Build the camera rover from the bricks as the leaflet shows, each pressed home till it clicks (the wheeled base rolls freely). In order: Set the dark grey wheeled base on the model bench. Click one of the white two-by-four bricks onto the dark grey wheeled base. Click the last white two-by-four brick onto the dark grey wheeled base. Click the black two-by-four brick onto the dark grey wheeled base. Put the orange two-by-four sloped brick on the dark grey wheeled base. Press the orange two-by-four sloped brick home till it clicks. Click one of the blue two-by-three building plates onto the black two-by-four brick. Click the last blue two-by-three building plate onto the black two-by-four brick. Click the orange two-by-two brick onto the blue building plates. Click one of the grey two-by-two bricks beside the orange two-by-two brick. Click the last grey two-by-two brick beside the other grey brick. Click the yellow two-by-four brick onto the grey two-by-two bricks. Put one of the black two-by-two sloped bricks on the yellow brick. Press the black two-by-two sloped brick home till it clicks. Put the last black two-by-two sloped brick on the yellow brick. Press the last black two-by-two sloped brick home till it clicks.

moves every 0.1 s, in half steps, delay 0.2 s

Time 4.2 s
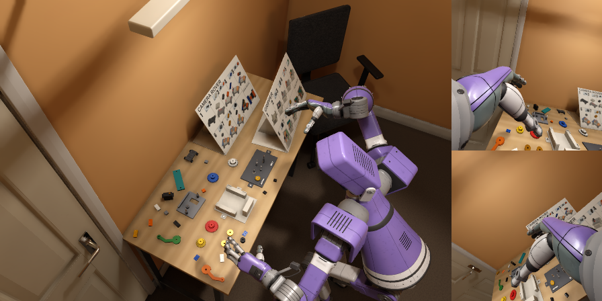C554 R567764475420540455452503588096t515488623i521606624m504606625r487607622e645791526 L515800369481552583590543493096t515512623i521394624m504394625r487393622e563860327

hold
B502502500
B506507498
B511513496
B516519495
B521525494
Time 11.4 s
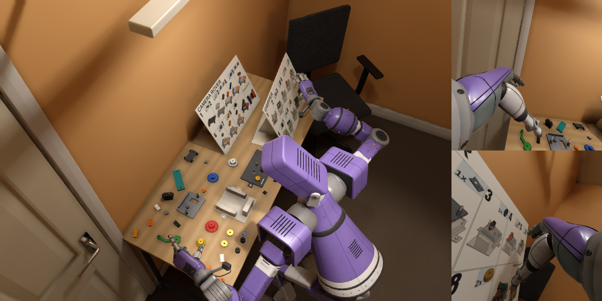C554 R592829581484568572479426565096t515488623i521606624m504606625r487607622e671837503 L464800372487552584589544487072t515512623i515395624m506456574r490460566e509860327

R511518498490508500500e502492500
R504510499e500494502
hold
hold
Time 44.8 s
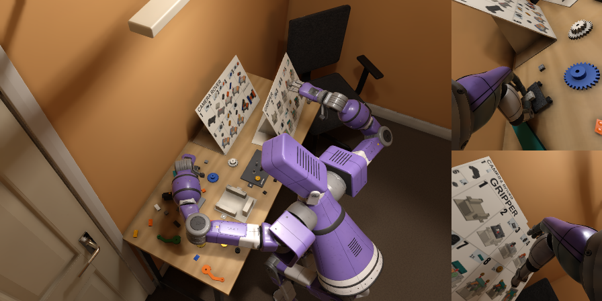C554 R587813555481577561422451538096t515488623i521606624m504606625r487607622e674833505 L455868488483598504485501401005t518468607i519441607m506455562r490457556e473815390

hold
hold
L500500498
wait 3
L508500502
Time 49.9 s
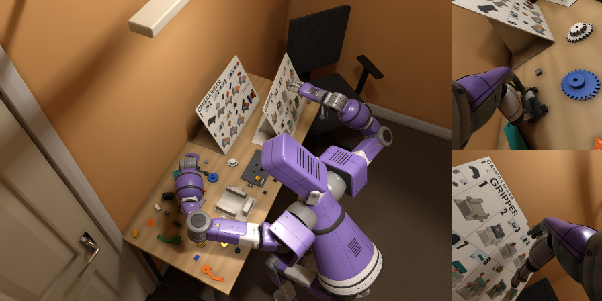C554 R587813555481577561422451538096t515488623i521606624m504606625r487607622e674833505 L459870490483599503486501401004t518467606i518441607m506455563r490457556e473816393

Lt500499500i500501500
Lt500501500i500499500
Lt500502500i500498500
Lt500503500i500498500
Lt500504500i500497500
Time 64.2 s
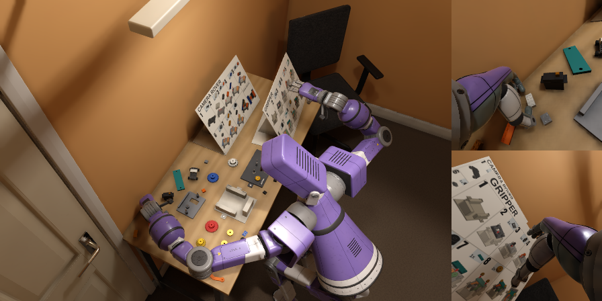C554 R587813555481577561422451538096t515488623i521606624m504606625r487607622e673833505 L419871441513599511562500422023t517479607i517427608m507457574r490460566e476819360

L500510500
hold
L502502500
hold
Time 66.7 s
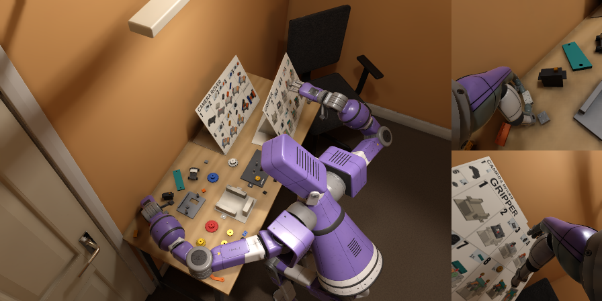C554 R587813555481577561422451538096t515488623i521606624m504606625r487607622e673833505 L419874441513599511562500422015t518475606i517433608m507456564r490459557e475821360

L500480500t499495498i501506498r500499499
L500482502r500499499
L500488500
hold
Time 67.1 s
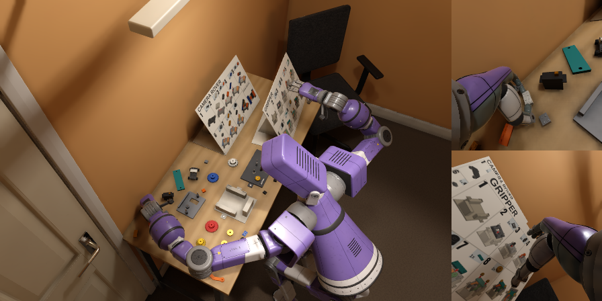C554 R587813555481577561422451538096t515488623i521606624m504606625r487607622e673833505 L419871441513599511562500422016t517475607i517432608m507455563r490458556e475819360

L498498500
hold
hold
L503482503500498500500
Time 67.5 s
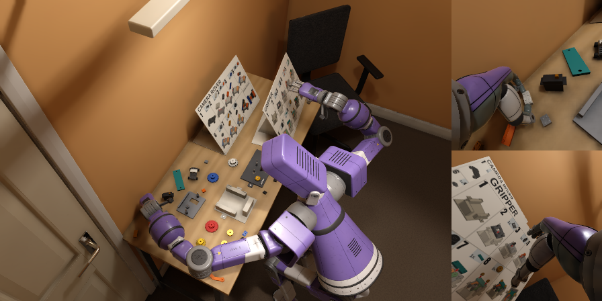C554 R587813555481577561422451538096t515488623i521606624m504606625r487607622e673833505 L419870441513599511562500422016t517475607i517432608m507455563r490457556e475818360

L507460506500496502500
L519442516499490512500
L533436527501482525500
L545442538503476533500t501495498i501507497
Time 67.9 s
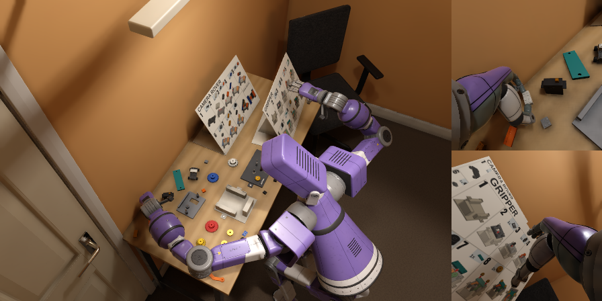C554 R587813555481577561422451538096t515488623i521606624m504606625r487607622e673833505 L420865442513599511564500423016t517475607i517432608m507455563r490457556e476817360

L557450549507470536500t501494498i501508497
L567460561510462531500t501492497i502509496
L575468571516458522500t500491497i502510496e487484550
L576482577516456503500t500490496i502511495e479478577
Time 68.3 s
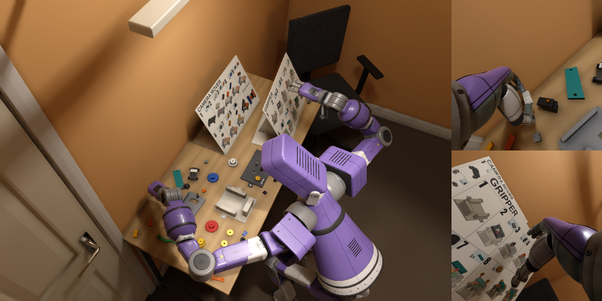C554 R587813555481577561422451538096t515488623i521606624m504606625r487607622e673833505 L428853449489598513574517435016t517475607i517432608m507455563r490457556e477813356

L574494577515458485500t501489496i502513495e481480598
L570512576510460471500e484488605
L561528568506464464500e491492598
L551544558502470464500i501512494
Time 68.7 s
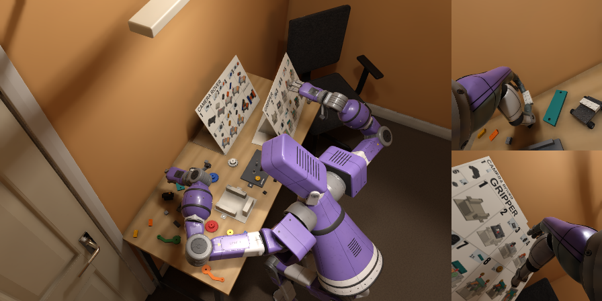C554 R587813555481577561422451538096t515488623i521606624m504606625r487607622e673833505 L444849465479596519589526464016t517475607i518433608m507455563r490457556e474810371

L541556546498478471500
L527556528498486481500
L514548513499492494500
L505534505t500490496i502511495
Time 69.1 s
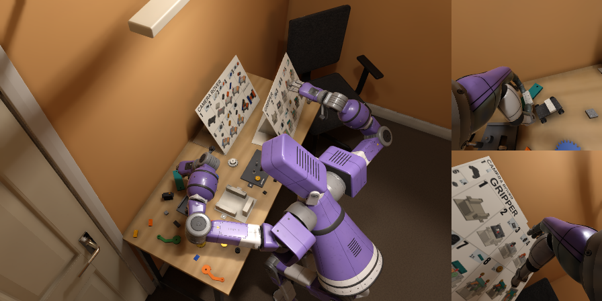C554 R587813555481577561422451538096t515488623i521606624m504606625r487607622e673833505 L457858478499598518599503486016t518475607i517433608m507455563r490457556e473810390

L502516502t499494498i501507497
L500506500t499495498i501506497
hold
hold
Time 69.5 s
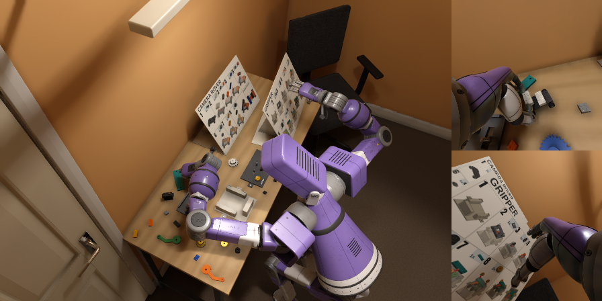C554 R587813555481577561422451538096t515488623i521606624m504606625r487607622e673833505 L459865479502599517599500490016t518475607i517433608m507455563r490457556e473814393

L500500500
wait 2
L501506506500502500500
L501514513500504500500
L500518508
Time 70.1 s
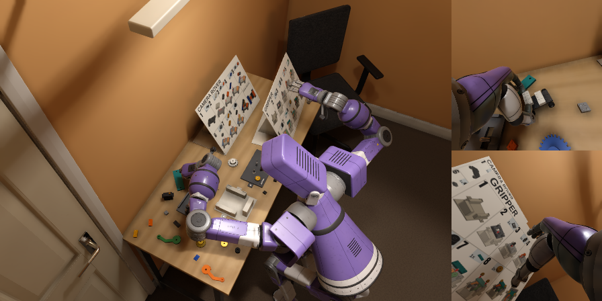C554 R587813555481577561422451538096t515488623i521606624m504606625r487607622e673833505 L459865480502598517599500489016t517475607i517432608m507455563r490457556e473814393

L500516502e500500500
L500512500
L500508500
L500506500
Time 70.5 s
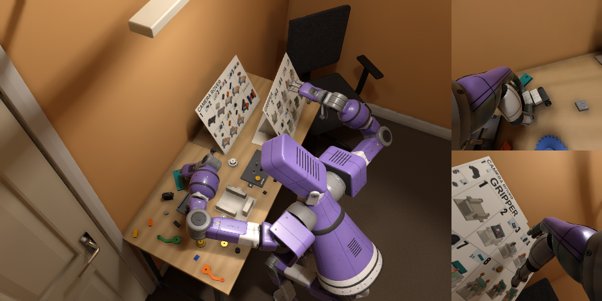C554 R587813555481577561422451538096t515488623i521606624m504606625r487607622e673833505 L459869481502598517599500488016t517475607i517432608m507455563r490457556e473815394

hold
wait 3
L502502502
L501502504
hold
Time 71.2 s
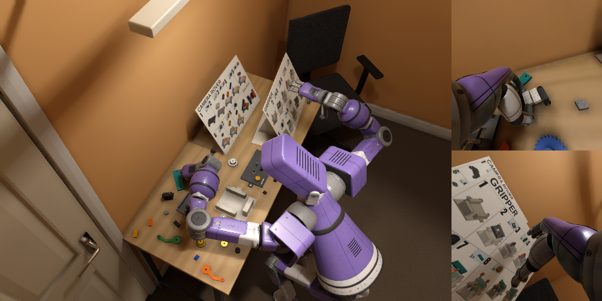C554 R587813555481577561422451538096t515488623i521606624m504606625r487607622e673833505 L459870481502598517599500488016t517475607i517432608m507455563r490457556e473815395

hold
L500502500
L500504500
hold
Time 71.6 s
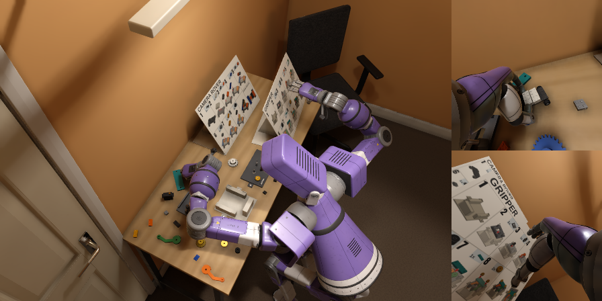C554 R587813555481577561422451538096t515488623i521606624m504606625r487607622e673833505 L459870482502598517599500488016t517475607i517432608m507455563r490457556e473815395

L498504502
Lt500494498i501508497
L498504500t500492497i502509496
Lt500491497i502510496
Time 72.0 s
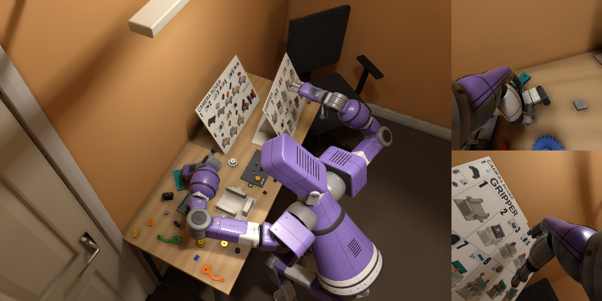C554 R587813555481577561422451538096t515488623i521606624m504606625r487607622e673833505 L459870482502598517599500487016t517475607i517432608m507455563r490457556e473816395

Lt500490496i502511495
Lt501489496i502513495
hold
hold
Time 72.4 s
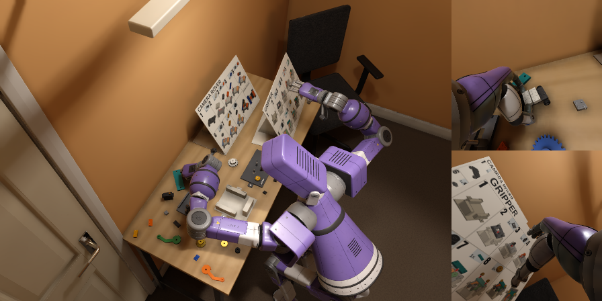C554 R587813555481577561422451538096t515488623i521606624m504606625r487607622e673833505 L459870482502598517599500488016t517475606i518432608m507455563r490457556e473816395

Lt500489496
hold
L498502500
L498500500
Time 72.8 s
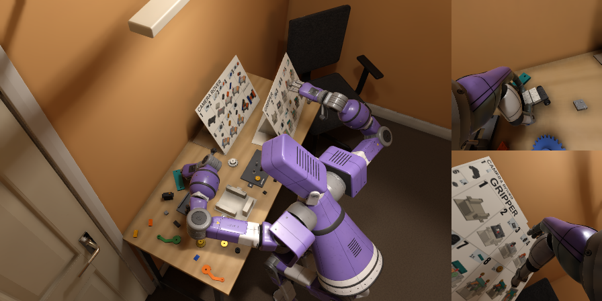C554 R587813555481577561422451538096t515488623i521606624m504606625r487607622e673833505 L459870482502598517599500487016t517475607i518433608m507455563r490457556e473816395

L500500500
L502500502496498499500
L503500505494498501500t500492497i501509496
Lt500495498i501506498
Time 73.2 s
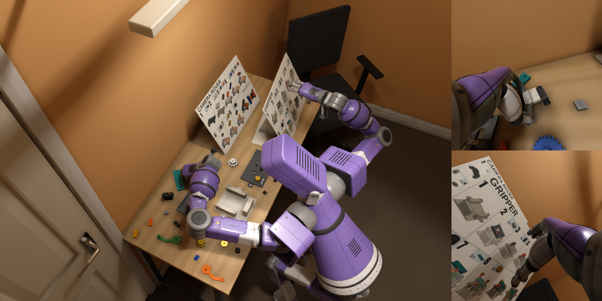C554 R587813555481577561422451538096t515488623i521606624m504606625r487607622e673833505 L459870482502599517599500488016t517475607i518433608m507455563r490457556e473816395

L502502500
L500504498
L500504500
L498504502t500494498i501508497
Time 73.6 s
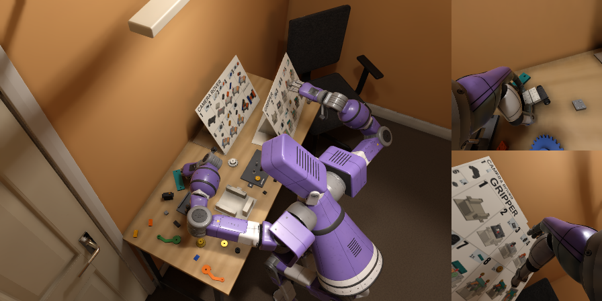C554 R587813555481577561422451538096t515488623i521606624m504606625r487607622e673833505 L460870482501599515599500489016t517475607i518432608m507455563r490457556e474815397

Lt500493497i501509496
L498504500t500492497i501510496
Lt500491496i501511495
Lt501489496i502512495
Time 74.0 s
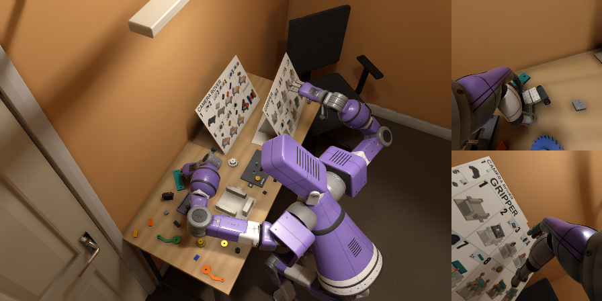C554 R587813555481577561422451538096t515488623i521606624m504606625r487607622e673833505 L459870482501599515599500488016t517475606i518432608m507455563r490457556e474815397

hold
hold
hold
L498504500
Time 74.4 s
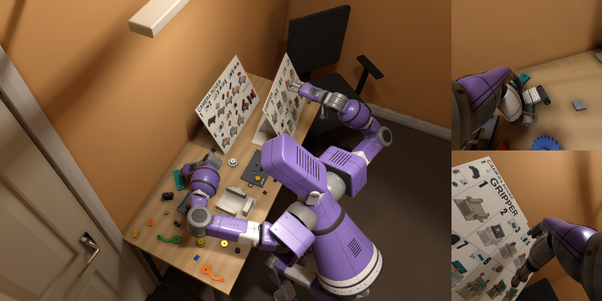C554 R587813555481577561422451538096t515488623i521606624m504606625r487607622e673833505 L459870482501599515599500488016t518475606i518433608m507455563r490457556e474815397

hold
L498502500
L500500500
L500500502
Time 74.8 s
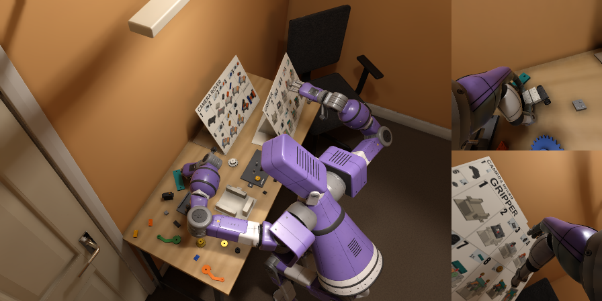C554 R587813555481577561422451538096t515488623i521606624m504606625r487607622e673833505 L459870482501599515599500488016t518475606i518433608m507455563r490457556e474815397

L502500502t500490496i501511495
L502500502t499494498i500508497
Lt499496498i500506498
L500504500i501506498
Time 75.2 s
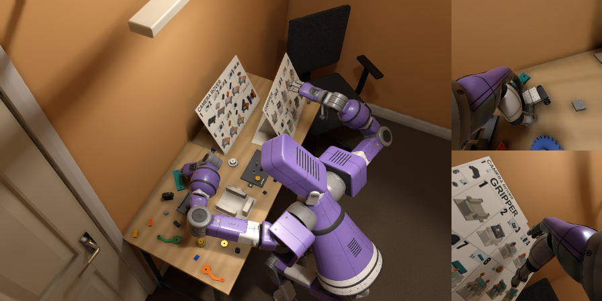C554 R587813555481577561422451538096t515488623i521606624m504606625r487607622e673833505 L460870483501599514599500488016t518475607i517433608m507455563r490457556e474815398

hold
L498504500t500495498i501507497
Lt500494498i502508497
Lt500493497i502509496
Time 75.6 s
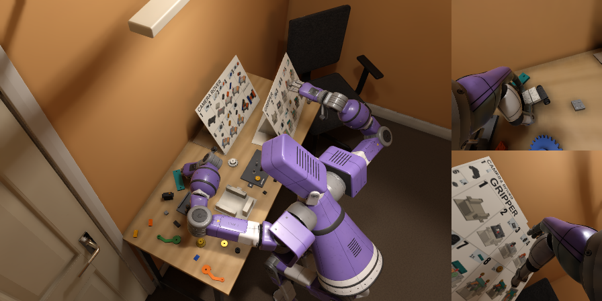C554 R587813555481577561422451538096t515488623i521606624m504606625r487607622e673833505 L460870483501599515599500488016t517475606i517433608m507455563r490457556e474816398

L498504500t500491497i502510496
Lt500490497i501511496
Lt500489496i501512495
Lt501489496
